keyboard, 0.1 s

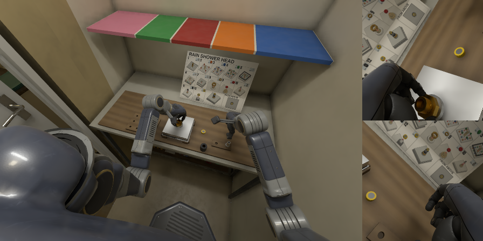R 216 546 363, 1 100 0, 14 0 99, 32, tips 16 14 108, 16 79 109, 6 44 74, -10 40 66, -21 39 60. L -12 609 455, 0 100 0, -79 0 -61, 20, tips 14 -22 124, 15 -69 125, 7 -44 74, -10 -41 66, -21 -40 59. Camera 689, 0 79 61, 100 0 0

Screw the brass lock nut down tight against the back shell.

R> x1 L> x15 thumb -1 -1 0 index 1 1 0
